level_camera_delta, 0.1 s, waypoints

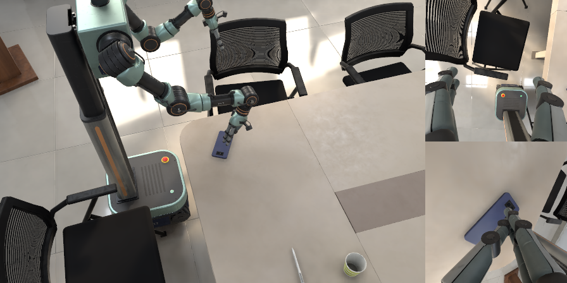R 28 1412 1103, -33 90 -26, -72 -43 -54, 0, tips 0 23 143, 12 23 157, -12 23 157. L -22 1226 1601, 25 97 6, 25 0 -97, 126, tips 0 75 145, 12 -74 147, -12 -74 147. Camera 1477, -3 79 61, 100 4 0

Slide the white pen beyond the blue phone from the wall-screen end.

R517490447496485503500t500514490i500487498m500486498 L501498500500500500500
